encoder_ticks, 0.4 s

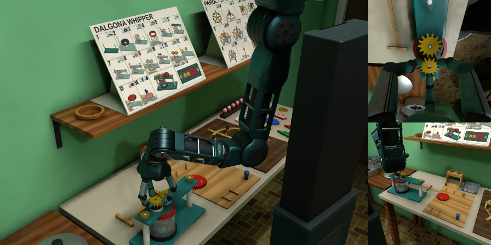R joints -70 1 111 -41 -104 -108, 251 260 962, 0 0 -100, -97 26 0, 37, tips 0 -27 151, 23 13 152, -23 13 152. Torso joints 832. Base. Camera -525 797 1698, 68 -57 -45, -64 -77 0
1253,2060,3312,1577,869,815,37,0,-27,151,23,13,152,-23,13,152,832,0,0,2048

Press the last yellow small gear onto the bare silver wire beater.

1252,2057,3307,1578,874,820,22,0,-16,147,9,5,145,-8,5,144,832,0,0,2048
